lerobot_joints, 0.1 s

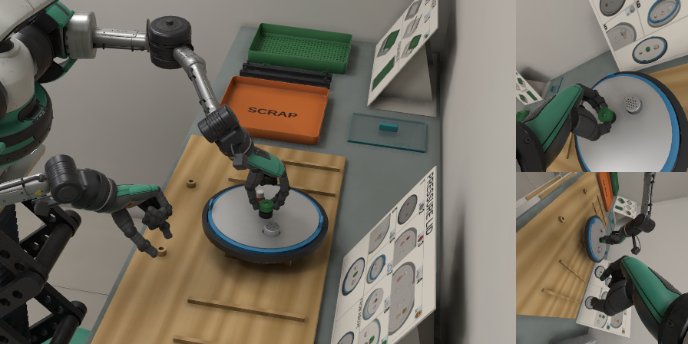R joints 100 98 -84 127 105 -46 -66, 460 -300 217, 63 -13 -76, 20 98 1, 24, tips 15 20 124, 15 74 126, 6 43 74, -10 40 66, -21 40 59. L joints 99 12 -96 76 56 -87 92, 604 5 115, 0 1 -100, -90 -44 0, 23, tips 15 -29 124, 24 -69 125, 6 -66 125, -10 -40 64, -21 -39 58. Torso joints 256. Base. Camera 781 -1453 1149, -11 83 -55, 98 17 6
{"right_j1.pos": 100.1, "right_j2.pos": 98.2, "right_j3.pos": -84.0, "right_j4.pos": 127.4, "right_j5.pos": 104.7, "right_j6.pos": -46.0, "right_j7.pos": -65.6, "right_grip.pos": 25, "right_thumb_x.pos": 15.0, "right_thumb_y.pos": 19.6, "right_thumb_z.pos": 124.4, "right_index_x.pos": 15.4, "right_index_y.pos": 73.8, "right_index_z.pos": 125.6, "right_middle_x.pos": 6.2, "right_middle_y.pos": 43.4, "right_middle_z.pos": 74.0, "right_ring_x.pos": -9.6, "right_ring_y.pos": 40.5, "right_ring_z.pos": 66.0, "right_little_x.pos": -21.5, "right_little_y.pos": 39.6, "right_little_z.pos": 59.3, "left_j1.pos": 98.7, "left_j2.pos": 11.7, "left_j3.pos": -95.7, "left_j4.pos": 75.9, "left_j5.pos": 56.3, "left_j6.pos": -87.0, "left_j7.pos": 92.1, "left_grip.pos": 24, "left_thumb_x.pos": 15.4, "left_thumb_y.pos": -28.7, "left_thumb_z.pos": 124.0, "left_index_x.pos": 23.9, "left_index_y.pos": -68.6, "left_index_z.pos": 125.3, "left_middle_x.pos": 6.3, "left_middle_y.pos": -65.5, "left_middle_z.pos": 125.3, "left_ring_x.pos": -9.6, "left_ring_y.pos": -40.3, "left_ring_z.pos": 64.4, "left_little_x.pos": -21.2, "left_little_y.pos": -39.2, "left_little_z.pos": 58.5, "t1.pos": 255.9, "forward.pos": 0.0, "left.pos": 0.0, "turn_left.pos": 0.0}

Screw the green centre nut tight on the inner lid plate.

{"right_j1.pos": 100.1, "right_j2.pos": 98.3, "right_j3.pos": -84.1, "right_j4.pos": 127.4, "right_j5.pos": 104.6, "right_j6.pos": -46.0, "right_j7.pos": -65.7, "right_grip.pos": 25, "right_thumb_x.pos": 15.1, "right_thumb_y.pos": 19.5, "right_thumb_z.pos": 124.4, "right_index_x.pos": 15.4, "right_index_y.pos": 73.7, "right_index_z.pos": 125.6, "right_middle_x.pos": 6.6, "right_middle_y.pos": 43.9, "right_middle_z.pos": 73.8, "right_ring_x.pos": -9.6, "right_ring_y.pos": 40.2, "right_ring_z.pos": 65.5, "right_little_x.pos": -21.2, "right_little_y.pos": 39.5, "right_little_z.pos": 58.6, "left_j1.pos": 98.6, "left_j2.pos": 21.4, "left_j3.pos": -95.2, "left_j4.pos": 84.7, "left_j5.pos": 58.0, "left_j6.pos": -70.4, "left_j7.pos": 69.2, "left_grip.pos": 8, "left_thumb_x.pos": 16.9, "left_thumb_y.pos": -47.9, "left_thumb_z.pos": 118.3, "left_index_x.pos": 22.8, "left_index_y.pos": -59.1, "left_index_z.pos": 123.2, "left_middle_x.pos": 6.3, "left_middle_y.pos": -56.2, "left_middle_z.pos": 122.3, "left_ring_x.pos": -9.6, "left_ring_y.pos": -40.3, "left_ring_z.pos": 61.4, "left_little_x.pos": -20.2, "left_little_y.pos": -39.2, "left_little_z.pos": 55.5, "t1.pos": 256.3, "forward.pos": -0.1, "left.pos": 0.0, "turn_left.pos": 0.0}
